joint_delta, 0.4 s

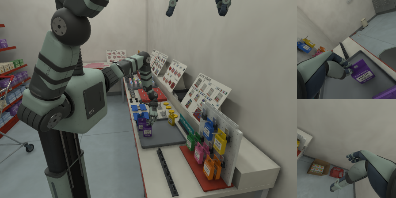R joints 154 -2 0 24 29 -93 -27, 526 -210 1554, 0 0 -100, 100 0 0, 81, tips 13 -10 103, 18 89 104, 3 89 105, -11 90 102. L joints 129 58 -40 101 -44 -41 -104, 265 396 921, -13 -24 -96, -50 85 -15, 0, tips 13 -33 104, 20 -42 106, 5 -45 105, -8 -34 54. Torso joints 841. Base. Camera 545 -596 1523, -26 89 -38, 96 28 0

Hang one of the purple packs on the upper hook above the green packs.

R501501500502501501498500 L551467445530478493514500t502492497i498506498m500504498r500500497 B500500500
